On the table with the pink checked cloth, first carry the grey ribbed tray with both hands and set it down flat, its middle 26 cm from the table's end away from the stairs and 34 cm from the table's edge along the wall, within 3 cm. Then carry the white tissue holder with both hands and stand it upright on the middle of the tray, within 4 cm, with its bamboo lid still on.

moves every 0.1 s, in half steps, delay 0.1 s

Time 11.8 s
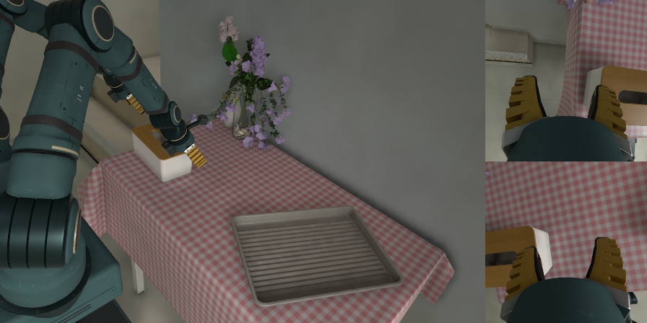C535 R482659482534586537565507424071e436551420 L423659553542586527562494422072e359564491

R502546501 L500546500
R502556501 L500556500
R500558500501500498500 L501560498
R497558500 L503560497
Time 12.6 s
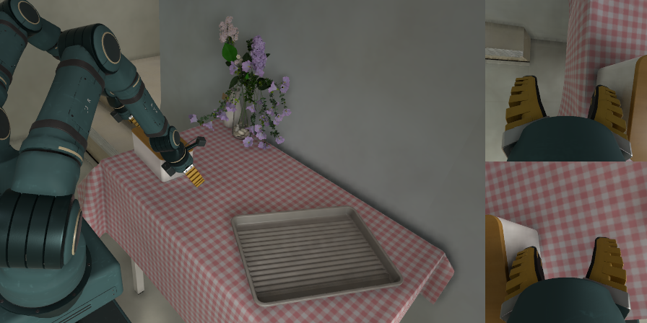C535 R481679483535586537564506424071e435565428 L425678552543586527562494422072e363575496

R492506509 L507506492
hold
hold
hold
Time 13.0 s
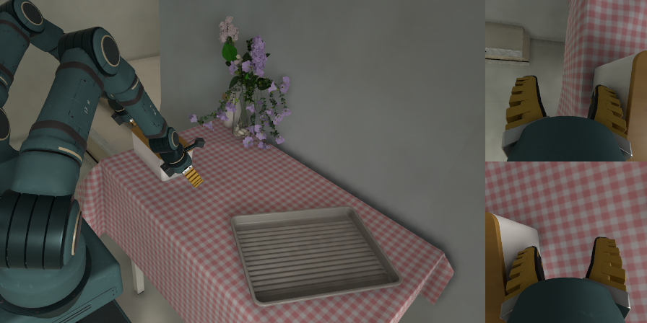C535 R480680484535586537564507424070e434567429 L425679550543586527562494422071e365575497

hold
hold
hold
R495500503498498499500
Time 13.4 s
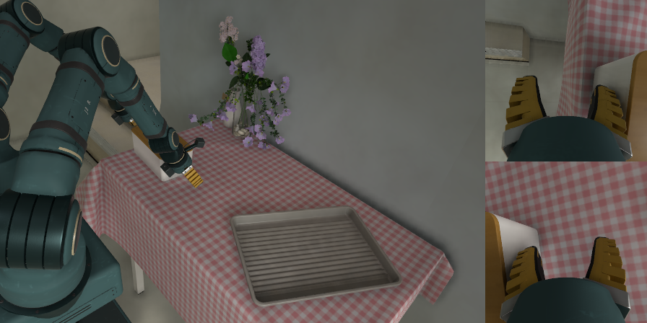C535 R481680484535586537564507424070e435567429 L425679550543586527562494422071e365575497

hold
hold
L501500498
R493502508 L504500495
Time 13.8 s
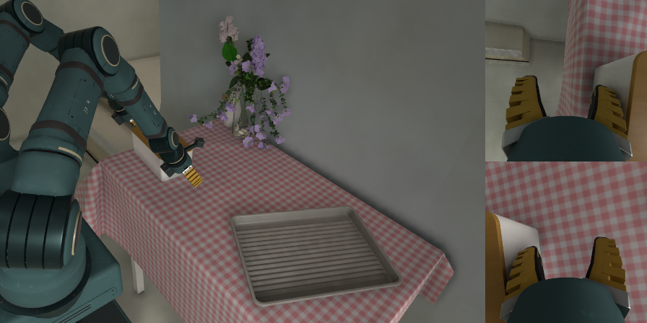C535 R480679484535586537565507424070e434567429 L425679550543586527562494422071e365575497

R491502511 L507502492
R490502512 L508502491
R490500512 L508500491
R488492514 L509492492
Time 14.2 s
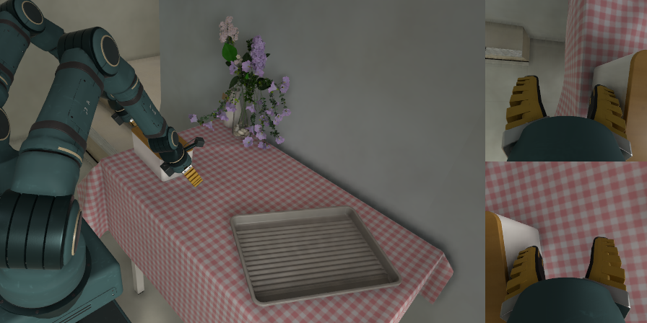C535 R480679484535586537564507424068e434567429 L426679550542586527563494422069e365574496

R487480512 L509482492
R488464511 L509466492
R489452509 L508452494
R490450512 L509450492
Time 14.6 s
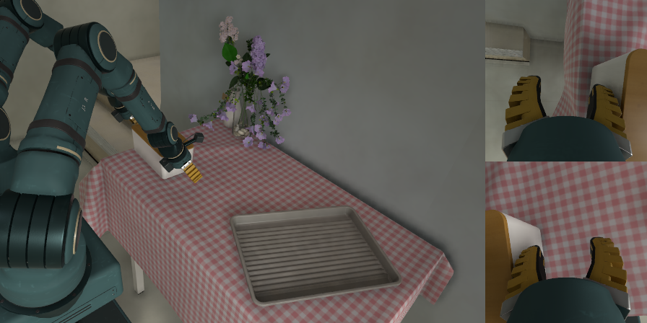C535 R480675485535586536564506424065e433565428 L426675549542587527562494422067e365571495

R490454512 L509454492
R490460512 L511460494
R488468511 L511470491
R487482512 L509482492
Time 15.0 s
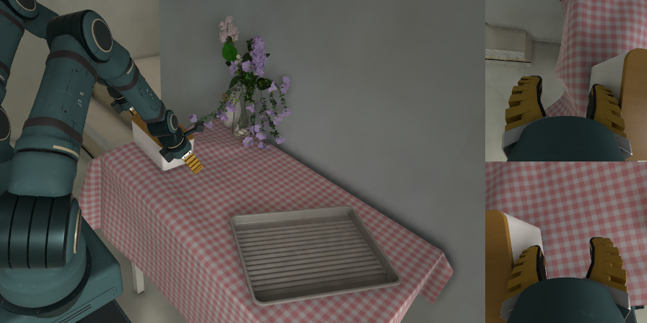C535 R480666485536586536564506424064e433557424 L426666549542587528563495422065e364564492

R487492512
hold
hold
L508496491
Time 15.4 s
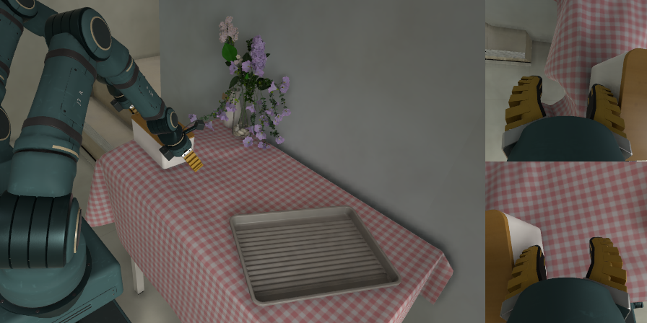C535 R480665485536586536564505423064e432557424 L426665549542587528563495422065e364564492

hold
hold
hold
hold
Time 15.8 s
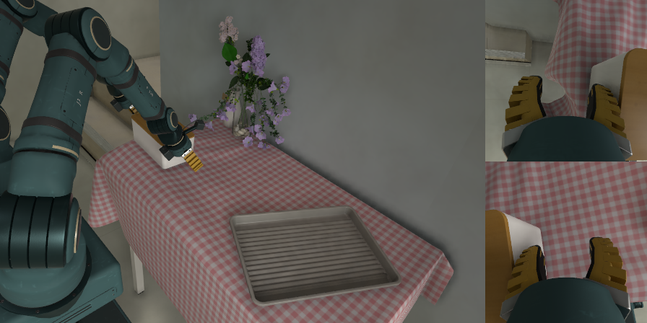C535 R480665485536586536564505423064e432557424 L426665549542587528563495422065e364563492

hold
hold
hold
hold
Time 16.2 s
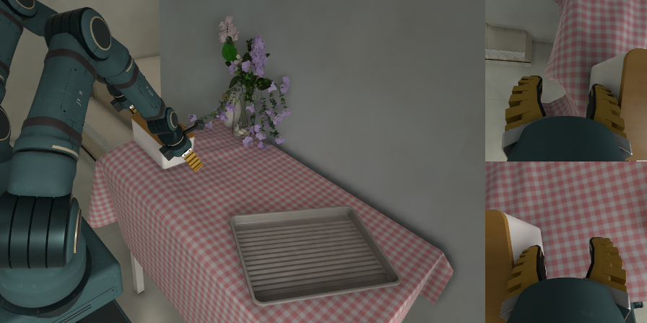C535 R480665485536586536564505423064e432557424 L426665549542587528563495422065e364563492

hold
hold
hold
hold
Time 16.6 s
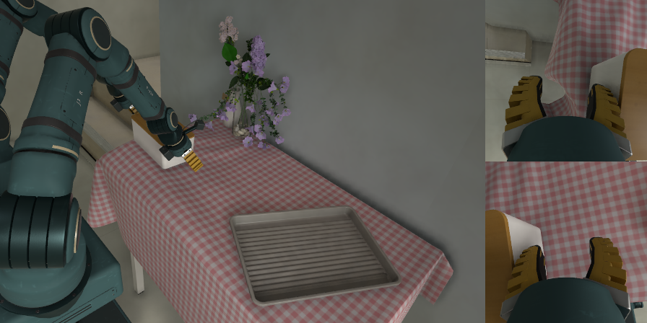C535 R480665485536586536564505423064e432557424 L426665549542587528563495422065e364563492

hold
hold
hold
hold
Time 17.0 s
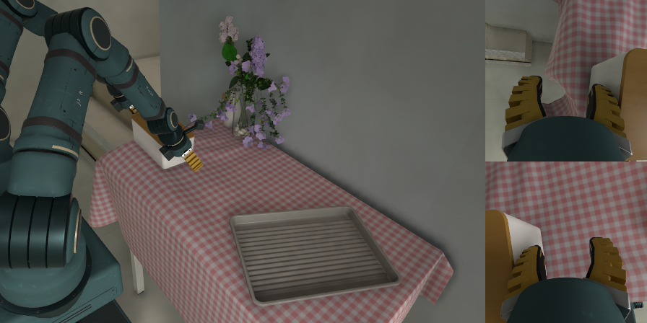C535 R480665485536586536564505423064e432557424 L426665549542587528563495422065e364563492

hold
hold
hold
hold
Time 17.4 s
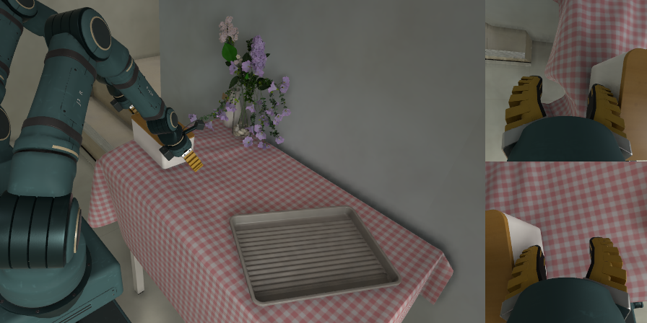C535 R480665485536586536564505423064e432557424 L426665549542587528563495422065e364563492

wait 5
R477502502502504501500 L511502494498508499500
R467506492502510501500 L515508495498514499500
R452512482502516501500 L520514496497520497500
R443514474502520501500 L522516496497526497500
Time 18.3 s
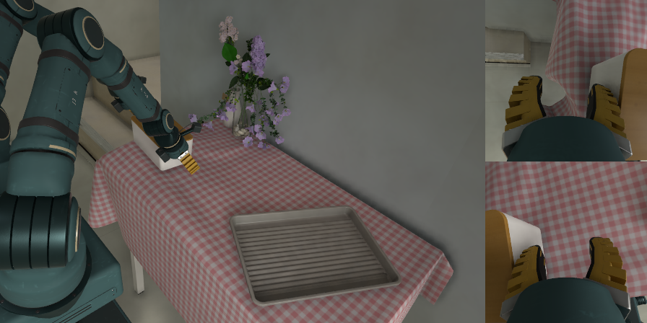C535 R477666482538586534559506420063e429558424 L427667549543587525558495419065e363566493

R433518471500526500500e416518491 L525518495498530499500
R426518473500530500500e408524487 L527518497500532497500
R422518475502530501500e407528483 L528518495498534496500
R422518480500528503500 L525516495498532496500
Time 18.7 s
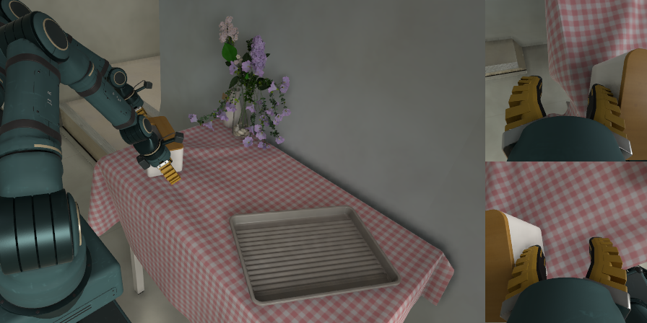C535 R463671473545586524538506408063e407563421 L432672550548587514537495407065e358579497

R425518486500526503500 L524516494498530496500
R431516494500522503500 L521514494497526497500
R443516501500516503500 L514514493497520497500
R458518506499510502500 L511514494498514499500
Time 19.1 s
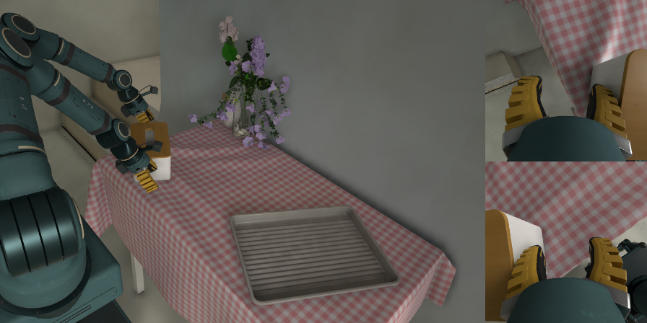C535 R452675468549586517522506403063e395568418 L435675550550587506521495402066e358586499

R471520509499504502500 L505516494
R487516512 L507516492496504499500
R495510512 L506512490
R495506512502498501500
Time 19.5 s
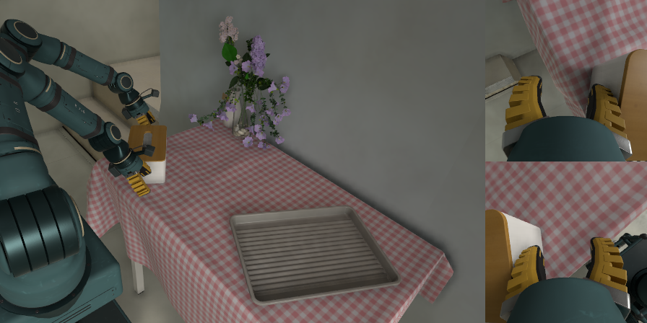C535 R449678467549586514517506402065e391572417 L436678550550587503516494401065e359591500

hold
hold
hold
hold
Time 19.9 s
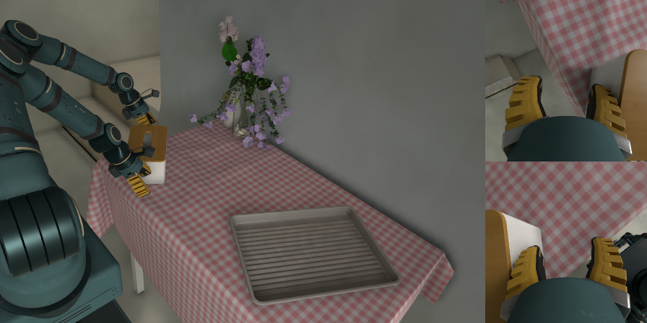C535 R448679468549586515517507402066e391573417 L436678550550587503516494401065e359591500

hold
R497492500 L503496500
R501482490e511474494 L501482511
R502458486e517450486 L500452516
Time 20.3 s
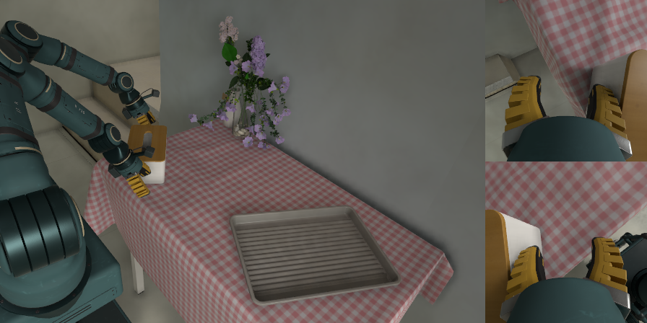C535 R448677467549586515518507402069e391570417 L436677551550587502516493401069e359591500

R503438484500498500500e522434477 L498428514501498498500
R502432491502486501500e522430471 L496422505501490498500
R503438500505474504500 L492432493501480498500
R505448512506468505500 L489448480503472497500
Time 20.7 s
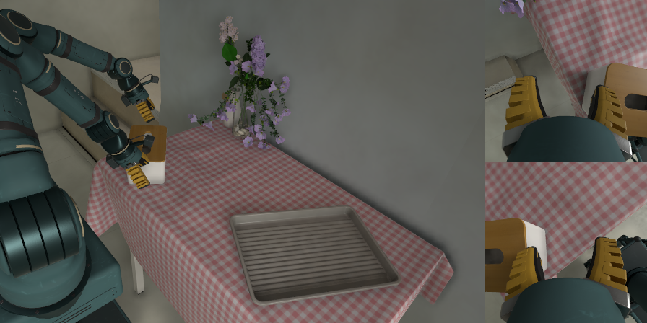C535 R449666465547586519525508403071e395560413 L435664553551586505520494402072e358584498

R508458518509466505500 L486462470503470497500
R510468525509464505500 L483476464503470497500
R511476530509464505500 L482484463504470498500
R514484533509464505500 L480492462504470498500
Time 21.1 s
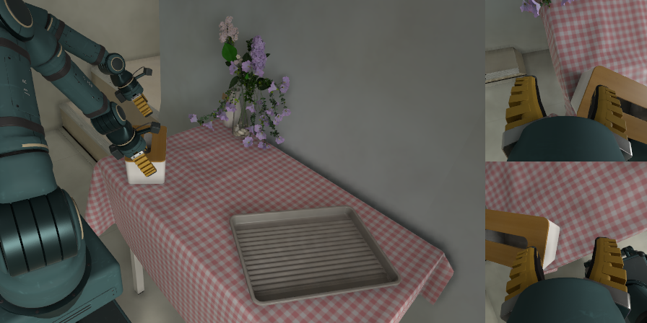C535 R450657469536586535548515413071e404548409 L432656546550585518541495409072e356568492

R512490532509464508496 L482496463503470497500
R511494533509464508506 L483500464501470498500
R511494533509464505490 L485500466501470498500
R512496532509464505500 L485498466503470497500
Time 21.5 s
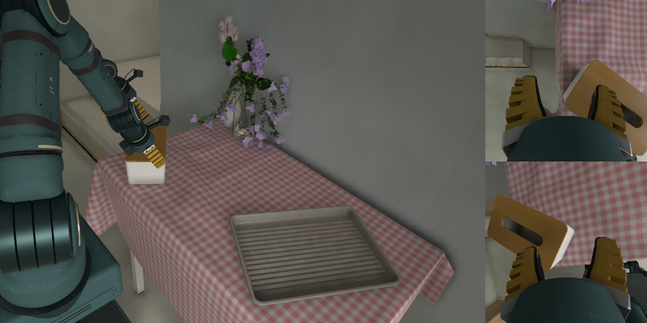C535 R453655476521585548568523430071e420543411 L428656538546584531560496420072e363554486

R511498530509464508476 L482498466503470497500
R512498532509464508500 L483498467503470500500
R512496532510464506468 L485498468503470500500
R509498529509464505500 L483498467504470498500
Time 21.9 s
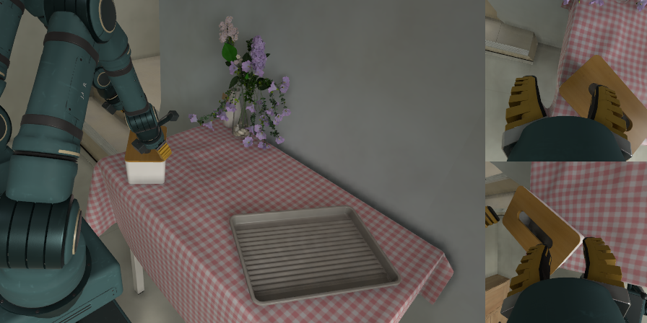C535 R456655483502582558584530455036e445543412 L424655530538582543578496437072e380542477

R508496531510464506483 L481498467504468498500
R511498530509464508500 L483498467503470500500
R512498529508464507486 L485500468501472498500
R510498525506470505500e627550478 L487500473501474498500e537490479
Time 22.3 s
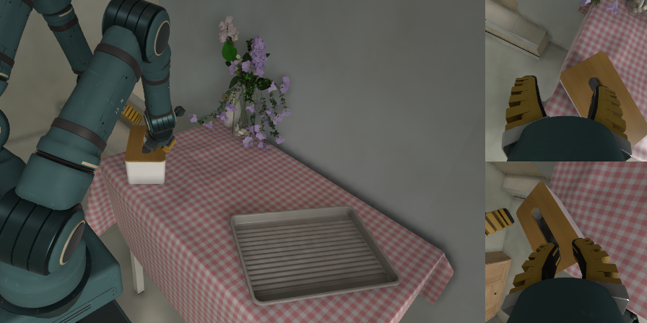C535 R457654489485578561591535477017e463546411 L421654524530580552589497454072e387538472

R504502520506476505500 L488500477503478500500
R501504517505478504500 L491500479503482500500
R506500521505478504490 L490502478501482498500
R513494525507476504500 L488500477501480498500
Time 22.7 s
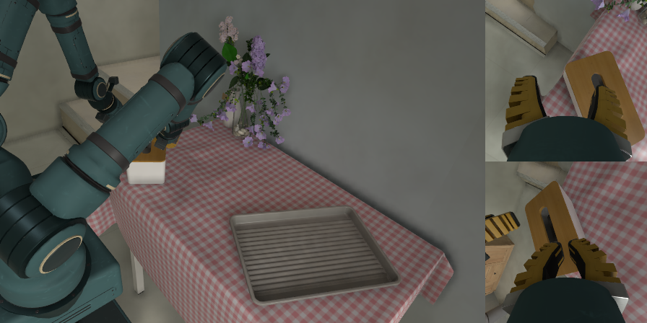C535 R458654494471575560592538497000e496565404 L418654519522579558595496470072e394536467

R516494527509474505500 L487500473503478500500
R511494530508468507500 L483500467503474500500
R510496535509466508500 L482500463503472497500
R513496537509466508500 L482498460503472497500
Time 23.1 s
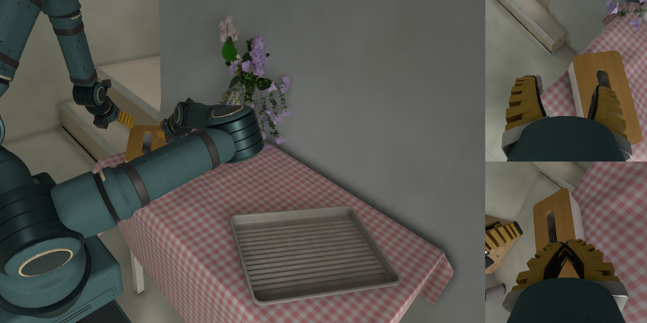C535 R461653500457571556590541517000e510587398 L415654513513578562599495486072e398535465

R511496539509466505500 L480498459501472498500
R511496536509468505500 L480498462503474500500
R509498532507474504500 L482500466503478500500
R508498528506480502500 L486500470501482498500
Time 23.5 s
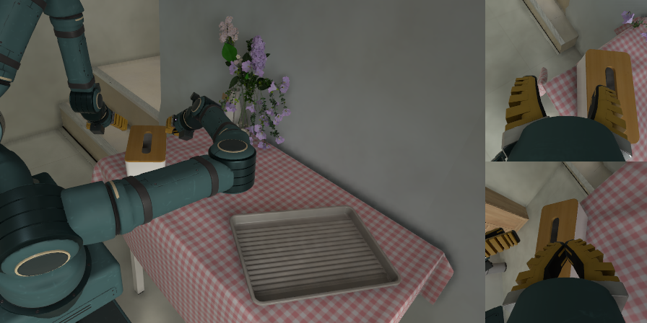C535 R465652508441565548580543541000e509610403 L410654504500576565600494507072e402533461

R506498524506484502500 L490500475501486498500
R504498514503490503500 L495500488500492500500
L498502496
hold
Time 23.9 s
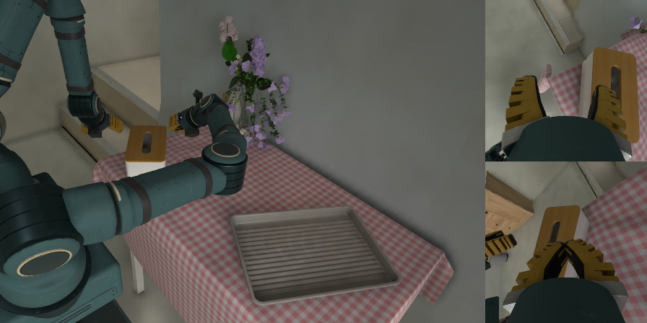C535 R466652511436563544576543548000e506613406 L409654500497576565599493513072e403533460

R499500502
hold
hold
hold
R500502500 L500502500
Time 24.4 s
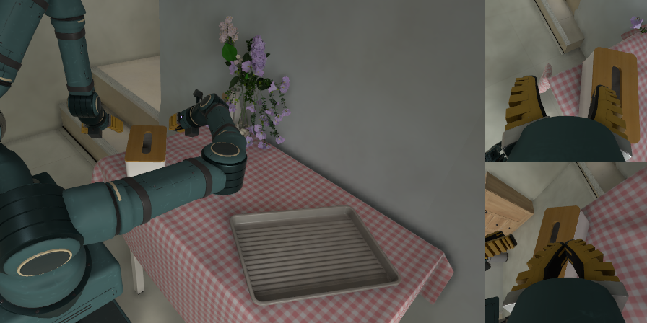C535 R465652512436563544576543548000e506613406 L409654500497576565599493513072e404533460

R500514500e501518498 L500514500e504514498
R500530500e501534498 L500530500e504530495
R500546500e500546500 L500544500e503544500
R500552500e500548500 L500552500e508552509
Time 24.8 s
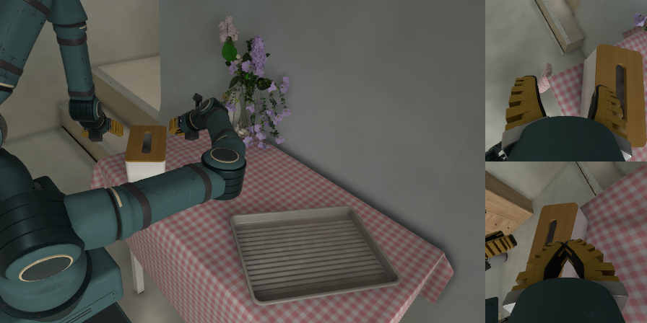C535 R466658512436563544576543548000e506619406 L409660500496576565599493513072e405538460

R500550500e500546500 L500550500e506550508
R500544500e500542500 L500544500e503544503
R500538500e500540500 L500538500e498540499
R498540499e500540500 L498538499e498540499
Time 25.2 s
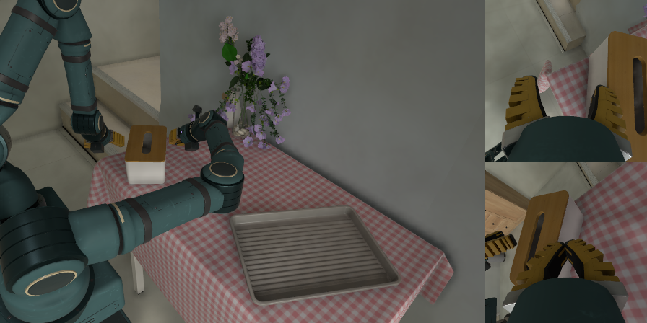C535 R465667511436563544576543548000e506627406 L409669500497576565599493513072e406546461

R500540500e500540500 L500538500e498540499
R500538500e500538500 L500538500e500540500
R500534500e500536500 L500534500e497536497
R500522500e501530498 L500524500e489526488
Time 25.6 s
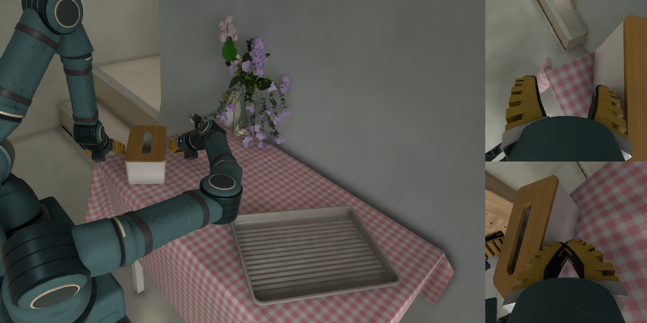C535 R465676511436563544576543548000e506637406 L409678500497576565599493513072e405556460

Le491512489
R500500500
hold
hold
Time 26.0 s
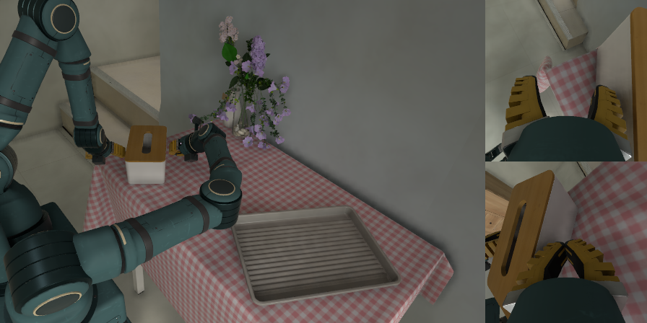C535 R465676512436563545576543548000e506639406 L409679500497576565599493513072e404558459

hold
R492502493 L506500502
R485502487500502500500 L512498508
R485502484500504500500 L512498508
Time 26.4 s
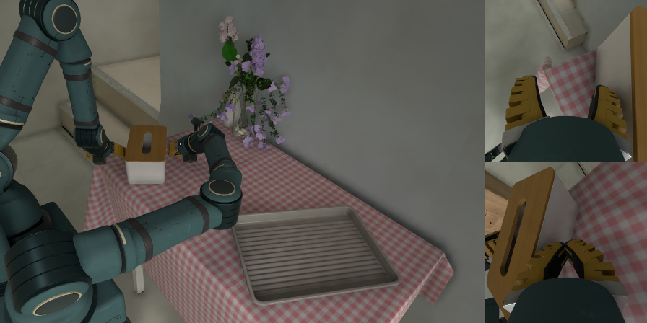C535 R464677510437563545577543548000e507639405 L410679501497576565599493513072e405558459

R489500488 L509498505502500501500
R492500493 L505500504
L505500504500500500500
L503500503
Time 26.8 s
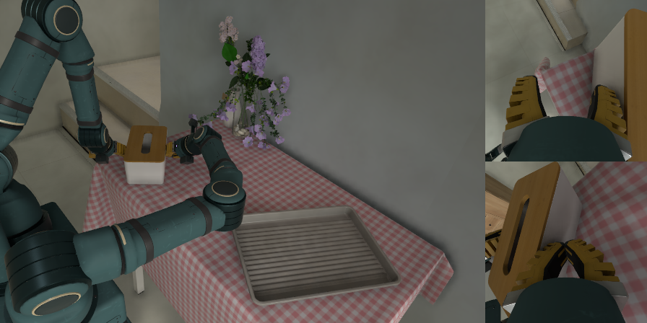C535 R463677509437563546577543546000e508638404 L411678502496576565599494513071e406558458

hold
hold
hold
R492502501 L506500502
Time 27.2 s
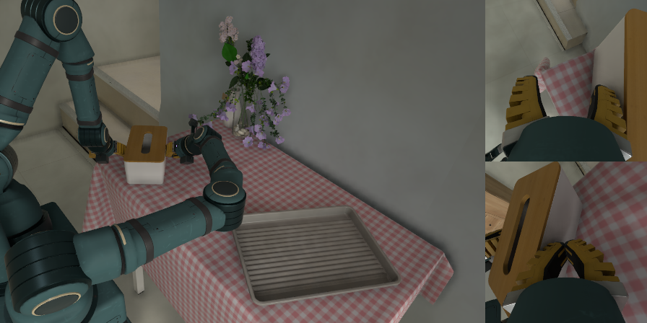C535 R463677509437563546577543546000e508638403 L411678502496576565599494513070e405558458

R487502500 L511500502
R481502497 L516500503
R479502497 L519502503
R474502499 L520502504
